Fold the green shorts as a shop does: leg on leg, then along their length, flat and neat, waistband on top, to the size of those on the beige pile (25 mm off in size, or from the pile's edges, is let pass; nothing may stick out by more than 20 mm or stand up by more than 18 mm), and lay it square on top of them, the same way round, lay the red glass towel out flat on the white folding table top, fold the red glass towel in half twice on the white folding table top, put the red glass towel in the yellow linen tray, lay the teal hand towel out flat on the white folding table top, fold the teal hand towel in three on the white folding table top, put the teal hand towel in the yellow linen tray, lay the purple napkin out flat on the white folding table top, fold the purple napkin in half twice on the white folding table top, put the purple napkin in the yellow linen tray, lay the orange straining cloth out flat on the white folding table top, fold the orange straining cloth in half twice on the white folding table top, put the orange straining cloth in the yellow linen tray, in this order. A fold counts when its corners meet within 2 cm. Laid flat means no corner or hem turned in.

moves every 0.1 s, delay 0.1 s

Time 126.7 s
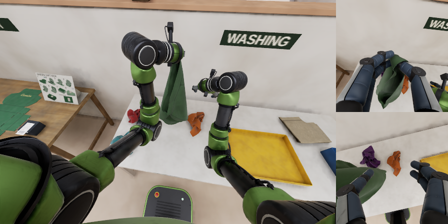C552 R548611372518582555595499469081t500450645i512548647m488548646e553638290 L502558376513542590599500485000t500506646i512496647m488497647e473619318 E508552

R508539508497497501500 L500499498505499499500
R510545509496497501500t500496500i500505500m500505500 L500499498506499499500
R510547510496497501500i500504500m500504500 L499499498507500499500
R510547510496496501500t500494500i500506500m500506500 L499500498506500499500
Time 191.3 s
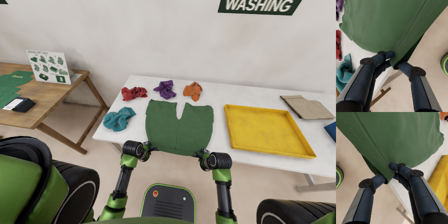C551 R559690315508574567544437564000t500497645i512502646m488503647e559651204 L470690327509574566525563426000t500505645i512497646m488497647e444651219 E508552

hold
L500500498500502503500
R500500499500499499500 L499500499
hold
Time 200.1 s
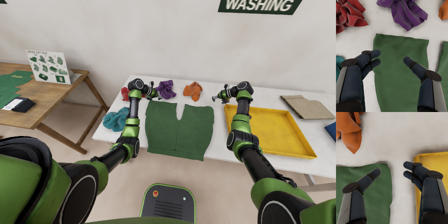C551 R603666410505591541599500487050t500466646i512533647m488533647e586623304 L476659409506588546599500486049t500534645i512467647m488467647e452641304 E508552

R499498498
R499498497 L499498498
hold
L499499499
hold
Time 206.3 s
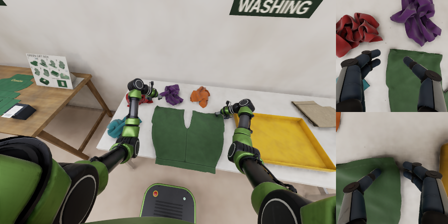C552 R608691388505595530599499486046t500468646i512531647m488532647e584632291 L473658408507588546599500485049t500534645i512467647m488467647e448640304 E508552

Rt500506500i500495500m500495500
Rt500506500i500495500m500495500
Rt500506500i500495500m500495500
Rt500506500i500495500m500495500
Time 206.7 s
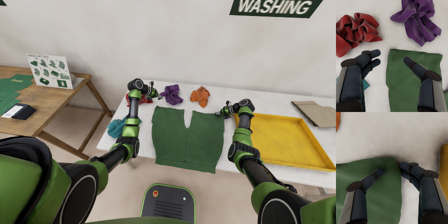C552 R608691388505595530599499486034t500475646i512525647m488527647e584632291 L473658408507588546599500485049t500534645i512467647m488467647e448640304 E508552

Rt500506500i500495500m500495500
R500500499t500506500i500495500m500495500
Rt500506500i500495500m500495500
R500501499t500506500i500495500m500495500
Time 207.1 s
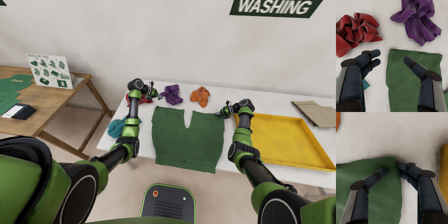C552 R608691388505595530599500486023t500481646i512520647m488523647e584632291 L473658408507588546599500485049t500534645i512467647m488467647e448640304 E508552

Rt500506500i500495500m500495500
Rt500506500i500495500m500495500
Rt500506500i500495500m500495500
Rt500506499i500495500m500495500
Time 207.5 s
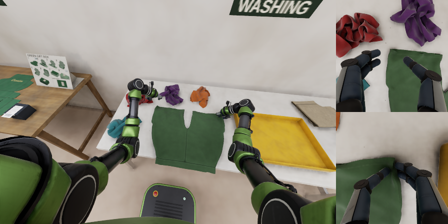C552 R608691388505595530599499486012t500488646i512514647m488519646e584632292 L473658408507588546599500485049t500534645i512467647m488467647e448640304 E508552

Rt500506499i500495500m500495500
Rt500506499i500495500m500495500
Rt500505500i500494500
Rt500505500i500494500m500495500
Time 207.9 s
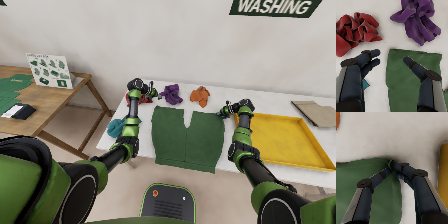C552 R608691388505595530599499486002t500493646i512509647m488515647e584632292 L473658408507588546599500485049t500534645i512467647m488467647e448640304 E508552

Rt500501499i500493499m500495500
Rt500501499i500492499m500494500
Rm500493499
Rm500493499
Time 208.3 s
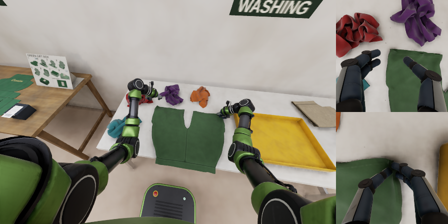C552 R608691388505595530599499486000t500492647i512506648m488513647e584632292 L473658408507588546599500485049t500534645i512467647m488467647e448640304 E508552

Ri500496498m500493499
Rm500493499
Rm500493499
R499501499m500493499
Rm500492499
hold
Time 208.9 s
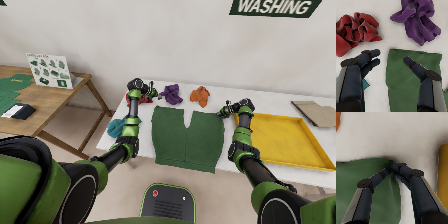C552 R608691388505595530599499486000t500491647i512506648m488509648e584632292 L473658408507588546599500485049t500534645i512467647m488467647e448640304 E508552

Rm500497498
Rt500515492i500487494m500488494
Rt500526484i500478488m500479489
Rt500534477i500472483m500473484
Rm500473485
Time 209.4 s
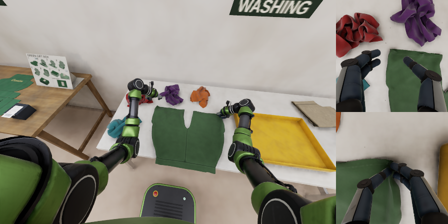C552 R608691388505595530599500486000t500493645i512504647m488507647e584632292 L473658408507588546599500485049t500534645i512467647m488467647e448640304 E508552

Rt500531479
hold
R499497499
R499492498
R499485498t500530480i500474485m500475486
R499479498t500525485i500478488m500479489
R498475497t500520490i500483492m500484493
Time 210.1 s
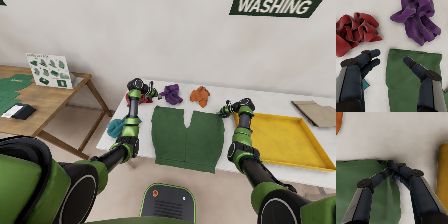C552 R608689388505595530599500486000t500494645i512504647m488507647e584633291 L473659408507588546599500485049t500534645i512467647m488467647e448640304 E508552

R497473496t500516492i500486493m500487494
R496473496501500500500
R496474496502500500500t500516492
R495474495502500500500
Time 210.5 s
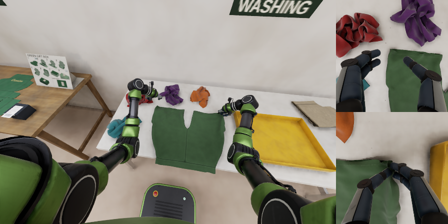C552 R607680387505595531599500486000t500493645i512504647m488507647e583634290 L473658407507588546599500485049t500534645i512467647m488467647e448640304 E508552

R495474495503500500500
R493474494503500500500
R492476494503500499500
R490476493503500499500
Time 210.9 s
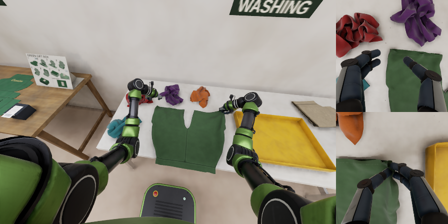C552 R606671386505594534599500486000t500493645i512504647m488507647e582635288 L473658407507588546599500485049t500534645i512467647m488467647e448640304 E508552

R489476493504500500500
R488477493504500500500
R487478493503500500500
R489480494503500500500
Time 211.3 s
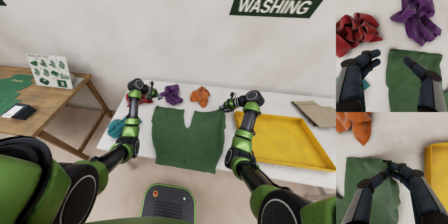C552 R602663384505592538599500486000t500493645i512504647m488507647e580638286 L473658408507588546599500485049t500534645i512467647m488467647e448640304 E508552

R490484494
Rt500519490i500483492m500484493
R497495497t500522488i500481490m500482491
R499498499t500525485i500478488m500479489
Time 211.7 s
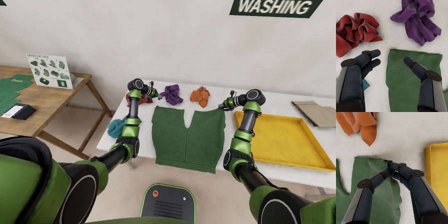C552 R599658382506591540599500486000t500493645i512504647m488507647e579639284 L473658408507588546599500485049t500534645i512467647m488467647e448640304 E508552

Rt500528483i500476487m500477488
Rt500530480i500474485m500475486
Rt500531479i500473484m500474485
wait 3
R500499500
hold
hold
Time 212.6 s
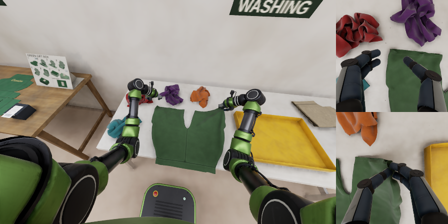C552 R598658382505591540599501486000t500494645i512503647m488506647e579639284 L473658408507588546599500485049t500534645i512467647m488467647e448640304 E508552

hold
R502502500
R504505501
R506511503
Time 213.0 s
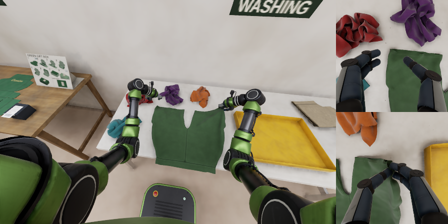C552 R599658382505591540599501486000t500494645i512503647m488506647e579639285 L473658408507588546599500485049t500534645i512467647m488467647e448640304 E508552

R508514505
R509517506
R509518506501500499500
R508519505t500529482i500475486m500476487
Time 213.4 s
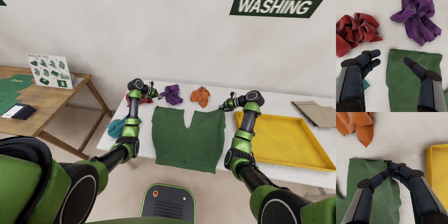C552 R602663385505591540599501486000t500494645i512503647m488506647e580638285 L473658408507588546599500485049t500534645i512467647m488467647e448640304 E508552

R508519505t500524486i500480489m500480490
R508520504t500519491i500484492m500485493
R508520505500500500500t500516492i500486493m500487494
R508520504499500500500
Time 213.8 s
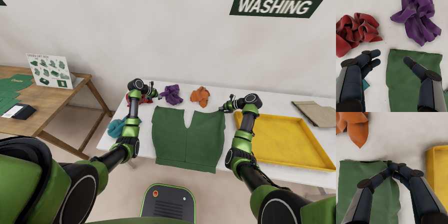C552 R605671387506591541599500486000t500493645i512504647m488507647e581638285 L473658408507588546599500485049t500534645i512467647m488467647e448640304 E508552

R507519504
R506519504498500500500
R506520504498500500500
R506520504498500500500
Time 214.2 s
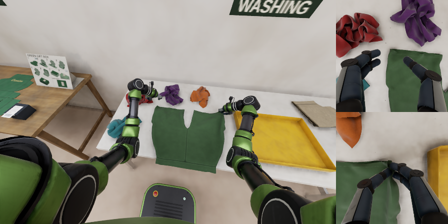C552 R607678388506592539599500486000t500493645i512504647m488507647e582636287 L473658408507588546599500485049t500534645i512467647m488467647e448640304 E508552

R505520503498500500500
R505520503498500500500
R504520502497500500500
R504517502
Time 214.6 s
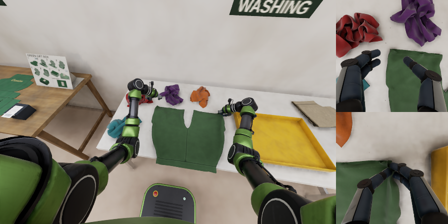C552 R609686390505593536599500486000t500493645i512504647m488507647e584634290 L473658408507588546599500485049t500534645i512467647m488467647e448640304 E508552

R502513501
R501507500
hold
hold
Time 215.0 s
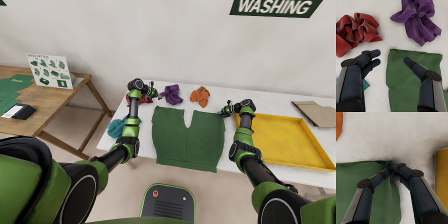C552 R610690390505594535599500486000t500493645i512504647m488507647e585632291 L473658407507588546599500485049t500534645i512467647m488467647e448640303 E508552

hold
Rt500512494i500490495m500490495
Rt500496499i500506499m500506499
R500499499499500500500t500478501i500524500m500523500
Rt500471501i500530500m500525500
Rt500473500i500527499m500525500
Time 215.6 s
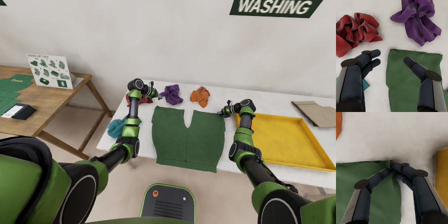C552 R610690390505594534599500486015t500483646i512514647m488517647e585632292 L473658408507588546599500485049t500534645i512467647m488467647e448640304 E508552

R499499499t500485499i500516499m500514499
Rt500495499i500507499
Rm500502500
hold
hold
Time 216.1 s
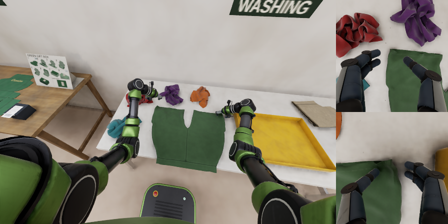C552 R610690390505594534599500486055t500463645i512536646m488535647e585631292 L473658407507588546599500485049t500534645i512467647m488467647e448640304 E508552

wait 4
R499491499
R499482498
R498469495501499499500
R497461491502498499500
R493457486503496498500
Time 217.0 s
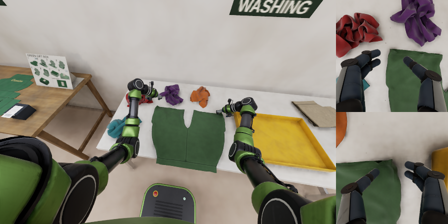C552 R610685390505594534599499486055t500463645i512536646m488535647e584632291 L473659407507588546599500485049t500534645i512467647m488467647e448640303 E508552

R489458481504495497500
R484462476504494497500
R480466473504494497500
R476471470504494497500
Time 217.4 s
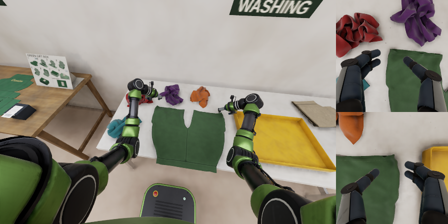C552 R607671384507592539600497491055t500463645i512536646m488535647e582637286 L473658407507588546599500485049t500534645i512467647m488467647e448640304 E508552

R473475468504495497500
R471479467504495498500
R471483467503495498500
R475488472503496499500
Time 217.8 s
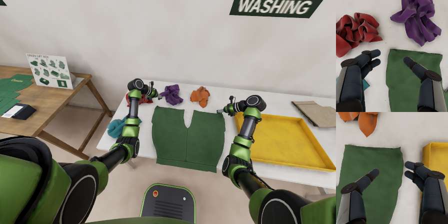C552 R598662374507590544600493497055t500463645i512536646m488535647e576644277 L473658408507588546599500485049t500534645i512467647m488467647e448640304 E508552

R480492477502497499500
R488495486
hold
hold
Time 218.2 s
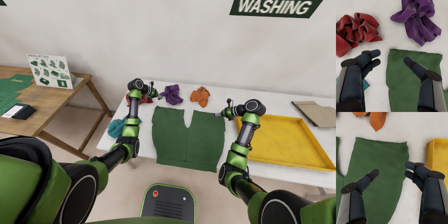C552 R591658366507588547600491501055t500463645i512536646m488535647e572648271 L473658408507588546599500485049t500534645i512467647m488467647e448640304 E508552

hold
R493500495501499499500
R485501489503497498500
R474503481504495497500t500505500i500496500m500496500 L499500499
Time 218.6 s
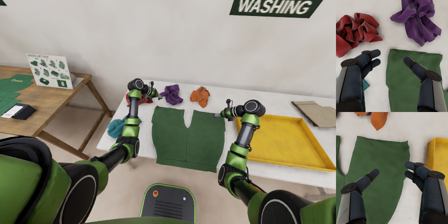C552 R589658365507588547600491502055t500463645i512536646m488535647e572648270 L473659408507588546599500485049t500534645i512467647m488467647e448640304 E508552

R466504476505494496500t500502500i500497500m500498500 L499501499
R461505474506493495500t500508499i500494499m500494499 L499502499
R459506473507493495500t500501500i500498500m500499500 L500502499
R459506473507492495500t500504500i500497500m500497500 L500502499
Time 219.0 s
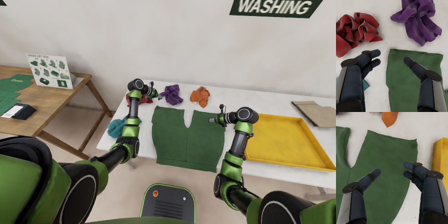C552 R578660357508584553599485508047t500468645i512532646m488532646e565653261 L473659408507588546599500485049t500534645i512467647m488467647e448640304 E508552

R460506473507492495500t500499501i500500501m500500501 L500502499
R460506474507492495500 L500503500
R459507474507492495500t500500501 L500503500
R459507474507492495500i500499500m500499500 L500503500
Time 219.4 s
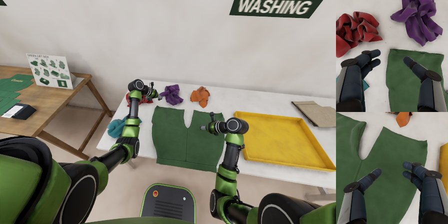C552 R564662349508579561596478516046t500468646i512531647m488531647e558656246 L473660408507588546599500485049t500534645i512467647m488467647e448641304 E508552

R459507474507492495500t500501500 L500503500
R459506475507492495500i500498500m500498500 L500504500
R459506475507492495500t500502500i500499500m500499500 L500504500
R460507476507492495500t500505499i500497499m500496499 L500504500
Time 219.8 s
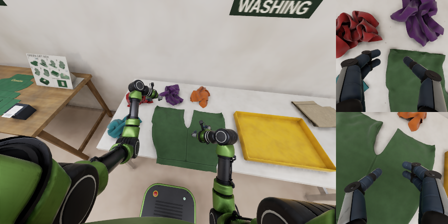C553 R548668338507573568593470523044t500469646i512530647m488530647e554660229 L472665406507588546599500485049t500534645i512467647m488467647e447644301 E508552

R460508476507491495500t500501500i500498500m500498500 L501504500
R460508476506489493500 L501504500
R460508477505487491500 L501504500499500500500
R460507478505485490500t500499500 L500505500498500500500
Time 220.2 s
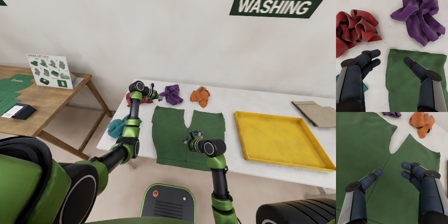C553 R534670331504567574587461531040t500471646i512528647m488528647e556659216 L472667407507588546599500485049t500534645i512467647m488467647e448644301 E508552

R460507478504484489500 L500505500
R460507478504483489500 L500506500498500500500
R459506478503483488500 L500506500498500501500t500499500i500501500m500501500
R459507479503483488500 L500506501
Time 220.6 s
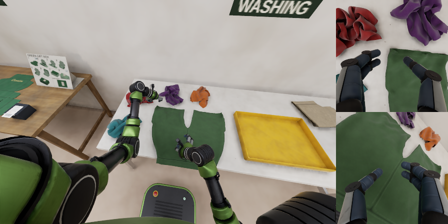C553 R520673323498563578573448544041t500471646i512528647m488528647e562657211 L472669407507590544599500485049t500534645i512467647m488467647e448644302 E508552

R459507479503483488500 L500507501498500500500
R460507480503483488500 L500507501498499500500
R461508480503483488500 L500507501498499500500t500499500
R462509481503483488500 L500507501498500500500
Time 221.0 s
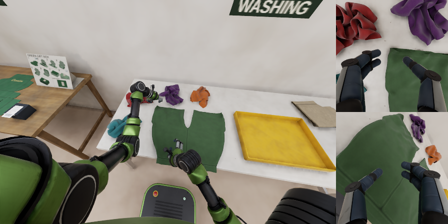C552 R507674320492560579555436554041t500471646i512528647m488528647e569656219 L474671412506591542599500486048t500533645i512468647m488468647e450641307 E508552

R463509482503483489500 L500507502498500500500
R464509483503484489500 L500509502
R466510483503484488500 L500510502498500501500
R467510484504484488500 L500511501i500501500m500501500
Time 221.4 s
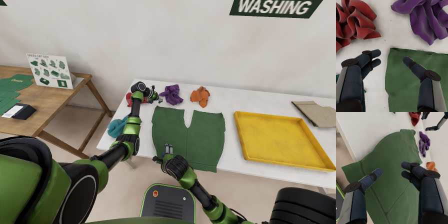C553 R492679310485559579533427560041t500471646i512528647m488528647e568658221 L472675408506592540599500486047t500532645i512468647m488468647e448642304 E508552

R469510485503483488500 L500511501498500500500
R471511487502483488500 L501512501
R472513487500484487500 L500513502
R472516488499485487500 L500516502
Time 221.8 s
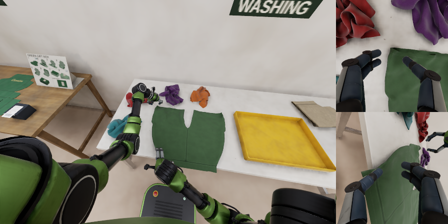C553 R481683305478559578509422562041t500471646i512528647m488528647e565659226 L472680409506593537599500486047t500532645i512469647m488469647e448641305 E508552

R473519488498485486500 L500519502
R478523490498485486500 L500521501
R484526493498487487500 L501522500
R492526496498491491500 L501519499
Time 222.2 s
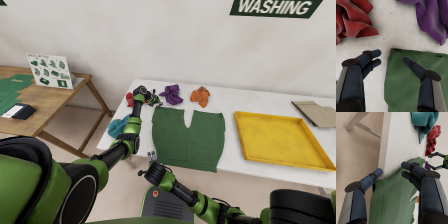C553 R472690302475564572485423563041t500471646i512528647m488528647e558660231 L472686410506593537599500486046t500532645i512469647m488469647e448641305 E508552

R498524497 L501515499
R501515498
L501503499
R501502499
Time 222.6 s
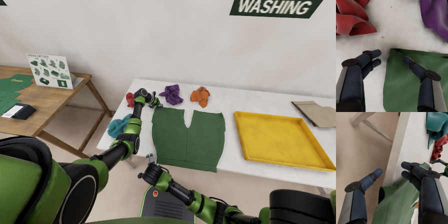C553 R471698301474567570477426563041t500471646i512528647m488528647e556660232 L472691410506593537599500486046t500532645i512469647m488469647e448641305 E508552

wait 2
L500499499
R500499499
R501498500t500496500i500505500m500505500
R503495500 L501499498
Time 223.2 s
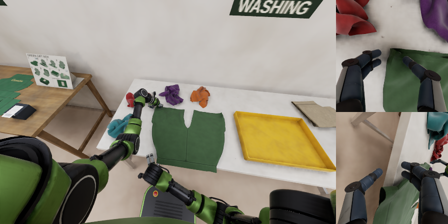C553 R471698301474567570477426563041t500471646i512528647m488528647e556660232 L472692410506593537599500486046t500532645i512469647m488469647e448641305 E508552

R507494500t500493500i500508500m500508500
R512495500t500494500i500506500 L501500497
R517497500
R519498499 L500501498
